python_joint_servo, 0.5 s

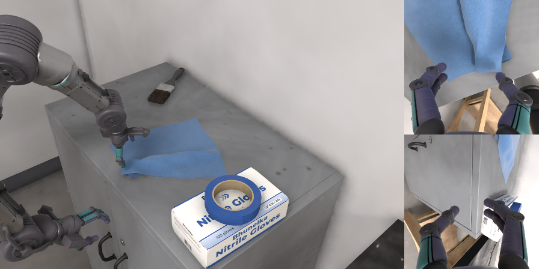R joints 141 -12 30 131 -18 37 -9, 294 48 62, 45 62 -65, 38 52 76, 30, tips 0 -21 96, 8 20 97, -8 20 97. L joints 142 -17 -22 123 18 -22 65, 285 284 53, 1 34 -94, -1 -94 -34, 61, tips 0 36 96, 8 -36 97, -8 -36 97. Torso joints 335. Camera 533 -398 662, -8 78 -62, 99 10 1
right.servo_j([2.469, -0.206, 0.527, 2.294, -0.306, 0.650, -0.158])
right.gripper.move(0.030)
right.move_thumb(0.000, -0.021, 0.096)
right.move_index(0.008, 0.020, 0.097)
right.move_middle(-0.008, 0.020, 0.097)
left.servo_j([2.481, -0.290, -0.389, 2.143, 0.312, -0.390, 1.138])
left.gripper.move(0.061)
left.move_thumb(0.000, 0.036, 0.096)
left.move_index(0.008, -0.036, 0.097)
left.move_middle(-0.008, -0.036, 0.097)
torso.move(0.335)

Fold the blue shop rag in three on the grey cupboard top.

right.servo_j([2.458, -0.215, 0.523, 2.293, -0.297, 0.671, -0.159])
left.servo_j([2.464, -0.286, -0.389, 2.155, 0.327, -0.364, 1.123])
left.move_thumb(0.000, 0.036, 0.097)
